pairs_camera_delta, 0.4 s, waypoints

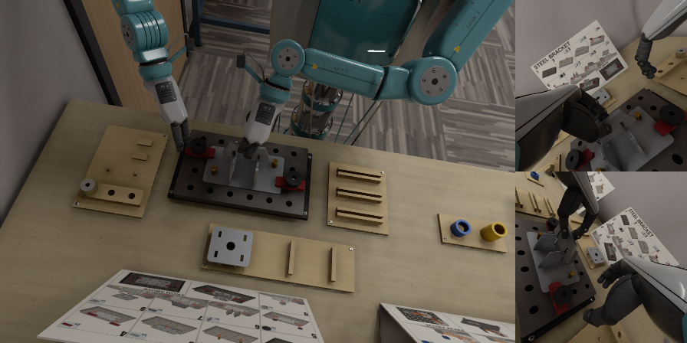R -180 -91 771, -10 48 87, 37 83 -42, 56, tips 15 11 124, 21 83 126, 4 82 126. L -28 -55 778, -27 44 86, 18 -85 49, 2, tips 15 -36 124, 23 -53 125, 7 -53 125. Base. Camera 800, 10 -48 -87

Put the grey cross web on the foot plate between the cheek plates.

R: position x=+0 y=+0 z=+0 rotation rx=+0.2 ry=+0.3 rz=+0.4 grip=+1 thumb thumb_x=+0 thumb_y=-1 thumb_z=+0 index index_x=+0 index_y=+0 index_z=+0 middle middle_x=+0 middle_y=+0 middle_z=+0 | L: position x=-3 y=+13 z=+24 rotation rx=+0.0 ry=-0.4 rz=-0.4 grip=-2 thumb thumb_x=+1 thumb_y=-11 thumb_z=-3 index index_x=-1 index_y=+5 index_z=-2 middle middle_x=-1 middle_y=+6 middle_z=-3 | base forward=+0 left=+0 turn_left=+0.0
